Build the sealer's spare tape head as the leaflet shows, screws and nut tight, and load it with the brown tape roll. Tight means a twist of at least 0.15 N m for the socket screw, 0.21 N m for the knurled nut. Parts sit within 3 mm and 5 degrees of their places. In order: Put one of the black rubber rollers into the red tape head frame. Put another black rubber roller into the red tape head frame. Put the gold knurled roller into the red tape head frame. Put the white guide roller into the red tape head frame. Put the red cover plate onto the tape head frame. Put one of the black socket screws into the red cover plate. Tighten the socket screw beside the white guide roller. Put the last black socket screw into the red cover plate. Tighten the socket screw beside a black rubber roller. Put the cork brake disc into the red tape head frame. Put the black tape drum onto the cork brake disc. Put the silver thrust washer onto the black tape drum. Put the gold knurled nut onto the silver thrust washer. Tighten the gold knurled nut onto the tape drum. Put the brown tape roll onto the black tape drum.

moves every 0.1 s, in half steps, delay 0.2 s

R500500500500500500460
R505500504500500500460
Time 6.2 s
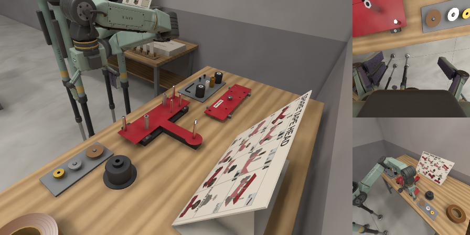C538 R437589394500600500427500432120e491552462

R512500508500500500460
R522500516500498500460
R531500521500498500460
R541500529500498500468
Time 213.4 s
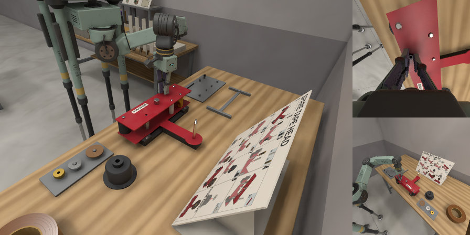C538 R492604431501600500560499420010e502566517

R500500500500508500500
R500500500500508500500
R500500500500508500500
R500500500500498500500
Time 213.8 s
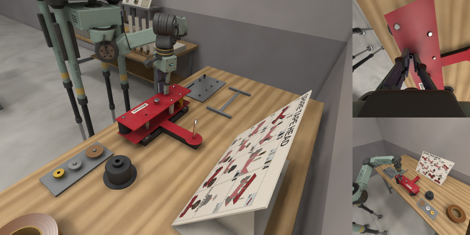C538 R492604431501600500555499417010e502566517

hold
hold
hold
hold
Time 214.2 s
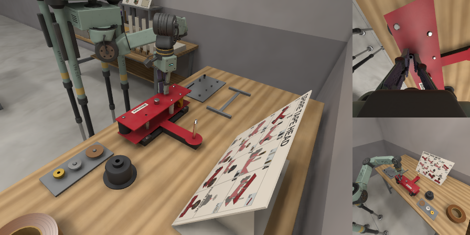C538 R492604431501600500556499417010e502566517

R500500500500500500514
R500500500500500500507
hold
hold
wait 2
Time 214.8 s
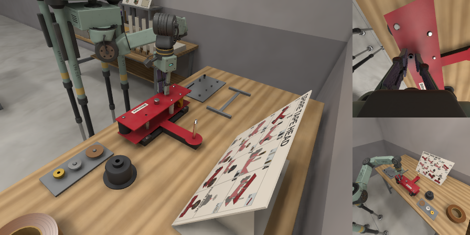C538 R492604431501600500556499417018e502566517

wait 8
R500500500500488500500
R500500500500464500500
R500500500500446500500
R501500503500452500500
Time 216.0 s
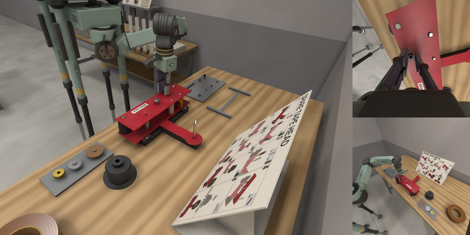C538 R492604430501600500566499425018e502565517

R501500503500474500500
hold
hold
hold
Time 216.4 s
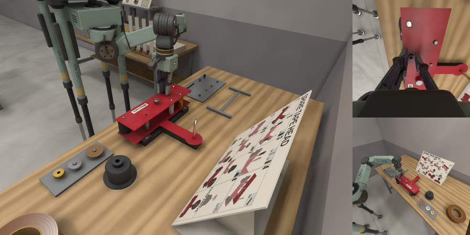C538 R492604431501600501581499442018e501563518

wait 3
R500500500500500500482
hold
hold
R499500502
hold
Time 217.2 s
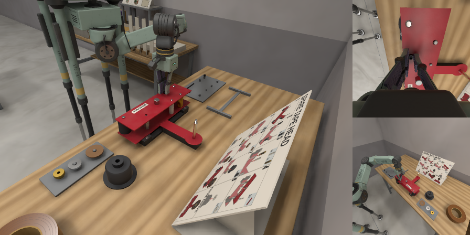C538 R492604431501600500581499441010e501563518

hold
R500500500
hold
hold
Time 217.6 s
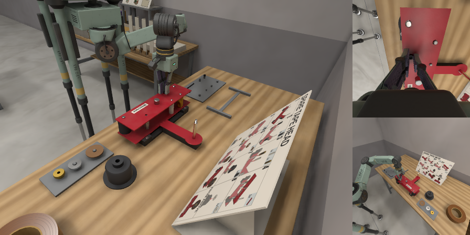C538 R492604431501600500581499442009e501563518

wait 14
R500500500500504500500
R500500500500514500500
R500500500500520500500
R500500500500522500500
R500500500500522500500
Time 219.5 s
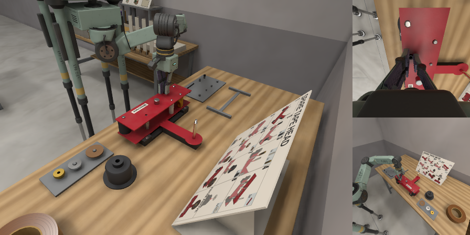C538 R492604431501600501579499438009e501563518

R500500500500524500500
R500500500500522500500
R499500502500514500500
R499500502500510500500
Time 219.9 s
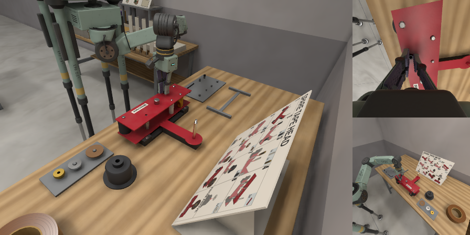C538 R492604431501600500568499426010e502565518

R500500500500508500500
R500500500500508500500
R500500500500508500500
R500500500500508500500
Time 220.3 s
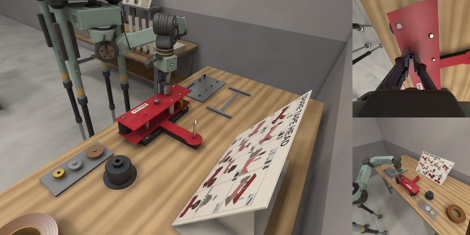C538 R492604431501600500562499421010e502566517

R500500500500510500500
R502500501500510500500
R500500500500496500500
hold
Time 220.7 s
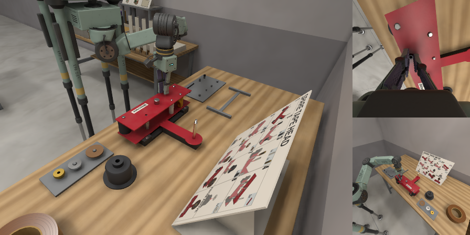C538 R492604431501600500557499418010e502566517

hold
hold
hold
R500500500500500500515
R500500500500500500507
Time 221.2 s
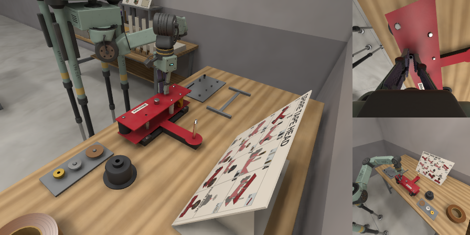C538 R492604431501600500559499419010e502566517

hold
hold
hold
hold
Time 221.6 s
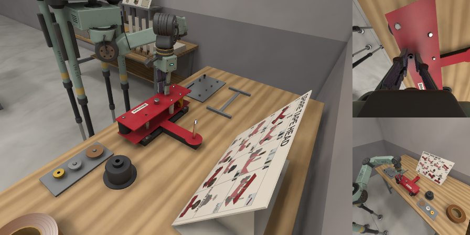C538 R492604431501600500559499419017e502566517

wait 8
R500490500500500500514e496486501
R500480500e490470503
R502470505e485458507
R509466511
R519472525500502500500
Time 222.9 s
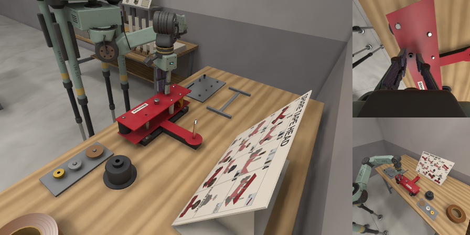C538 R492601431501600500559499419031e500561518

R530486542
R539496558500504500500e484502558
R544500568500506500500e471488571
R547502571502506501500
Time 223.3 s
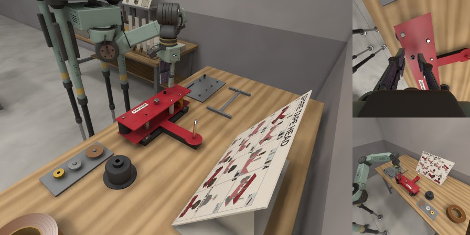C538 R496596436502600500558499419031e499560523

R547502571502506501500e477512560
R549502572500508500500e469500559
R552500575500508500500e463488559
R552500575502506501500
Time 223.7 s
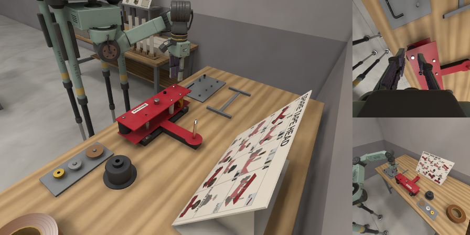C538 R507597453501600500553499415031e491560541

R549502572502506501500
R550502575500506500500e468500544
R549500578500508500500e460484541
R549498578502508501500
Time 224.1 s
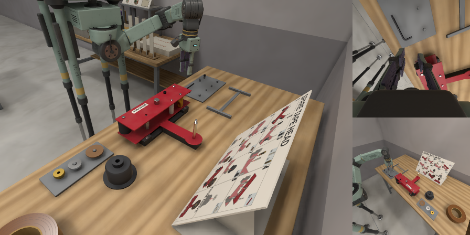C538 R518597470500600499549499413031e485561552

R550500575503506499500
R552502575501506498500e480508527
R552504577500506500500e473486522
R549510574502506501500
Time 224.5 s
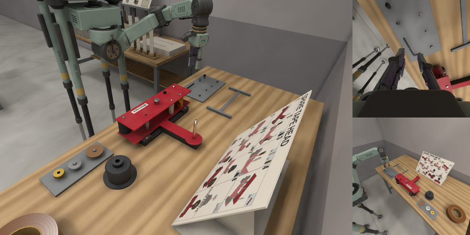C538 R528597484500600500545500411031e480561557

R545518571503506499500
R540532562501506498500e490520518
R533544552
R526550536
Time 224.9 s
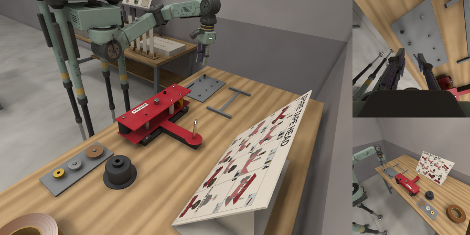C538 R540600503500600500540500408031e476562563

R517548523
R512542515
R507534509500500500500
R506524506
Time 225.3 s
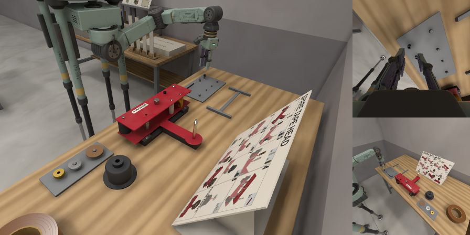C538 R545610510500600500539500408031e475568565

R503516503
R502508501
hold
hold
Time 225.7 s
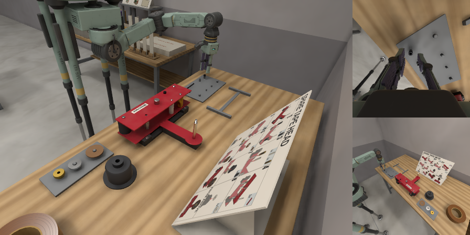C538 R546615511500600500539500408031e475570566

hold
R498508499
R496516499
R497524501
R497526501
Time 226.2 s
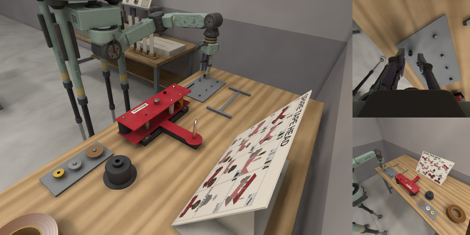C538 R546616511500600500539500408031e475571566

R498522499
R499514497
hold
R500502500
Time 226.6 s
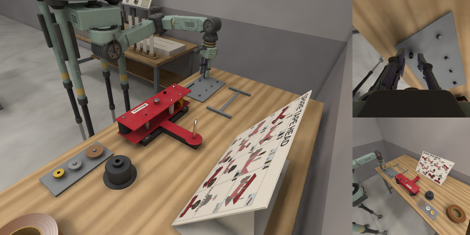C538 R545621511500600500539500408031e475573567

hold
hold
R500500500500500500469
hold
hold
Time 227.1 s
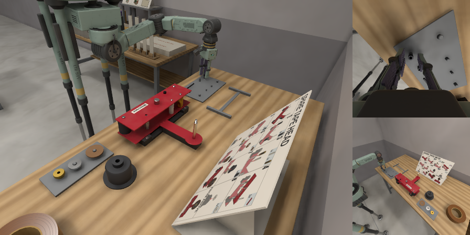C538 R545622511500600500539500408029e475573567

hold
hold
hold
hold
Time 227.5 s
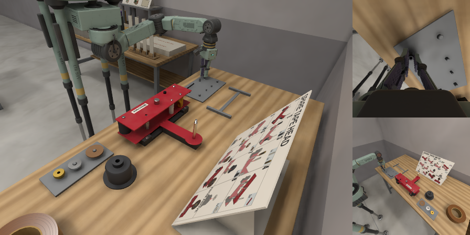C538 R545622511500600500539500408011e475573567

hold
hold
hold
R500494500
R500486500
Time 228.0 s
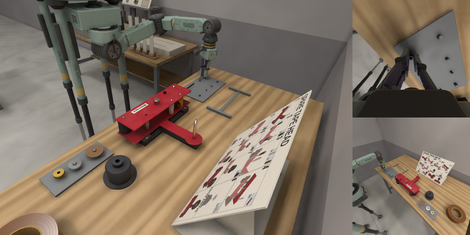C538 R545622511500600500539500408010e475573567

R500476500
R500468500
R500458500
R500448500
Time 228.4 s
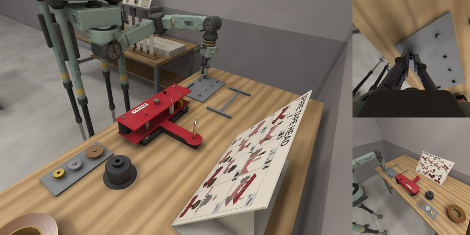C538 R545617511500600500539500408010e475571566

R498438495
R496430488
R484430473
R473434457
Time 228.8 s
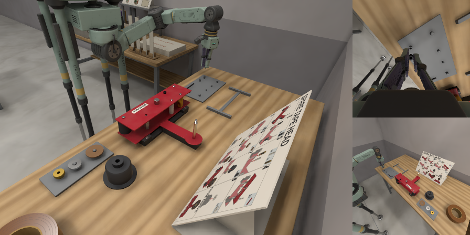C538 R545604510500600500539500408010e475564564

R463452436
R458476424
R453492416
R450500417
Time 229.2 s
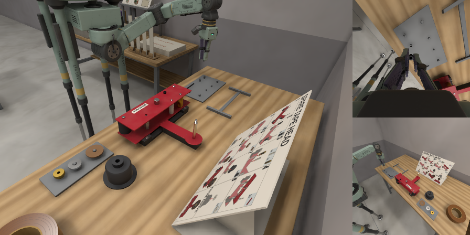C538 R538594499500600500539500408010e476559561

R450500417e516480472
R453498414
R455498417
R456500419e530500462
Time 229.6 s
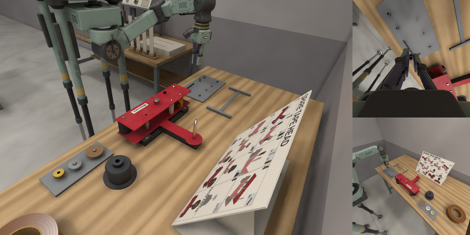C538 R528593481500600501539500408010e479555555

R454500419e538512456
R452502418
R456500419
R458496420
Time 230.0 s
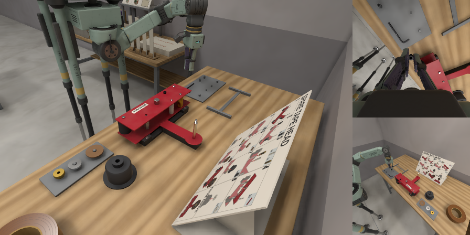C538 R517593460500600500539500408010e488553543

R456498419
R452500418
R453500416
R455498417e529510423
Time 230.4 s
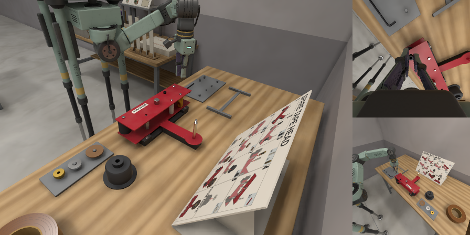C538 R507593443500600501539501408010e492550530

R453500420
R448500417
R448498418
R450500417e505496417
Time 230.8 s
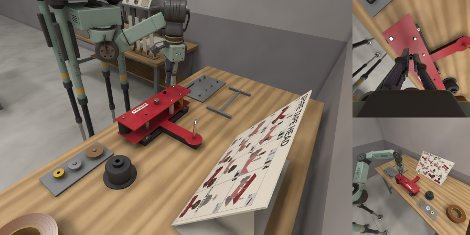C538 R498593427500600501539501408010e496550517

R453500420e513520413
R455500421
R458502426
R463504436
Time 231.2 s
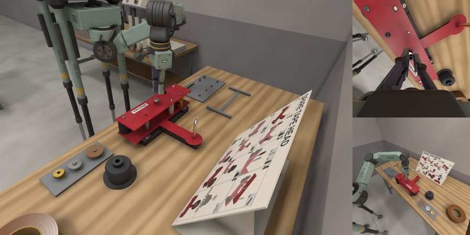C538 R486592406500600501539501408010e498551493

R468510447
R475518455
R484524471
R490526486
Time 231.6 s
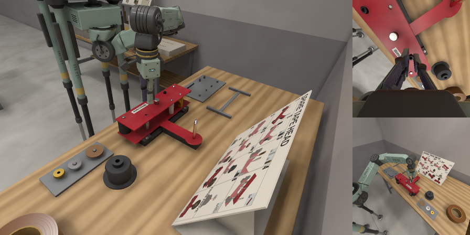C538 R478595394500600501539500408010e496551481

R495522496
R498516499
R500510500
hold
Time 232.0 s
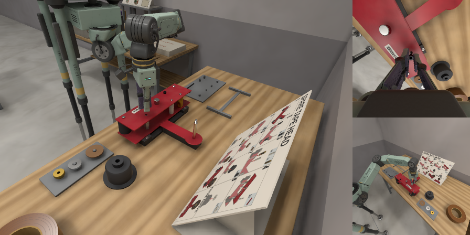C538 R477599392500600500539500408010e497552479

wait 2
R500502500
R500506500
R501506498
R501504498
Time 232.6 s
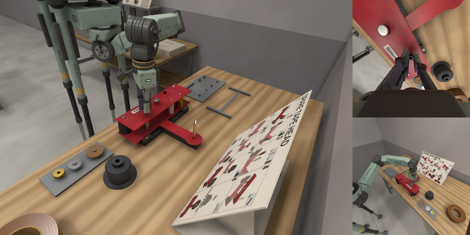C538 R477600392500600500539500408010e497553479

hold
R500502500
R500504500
hold
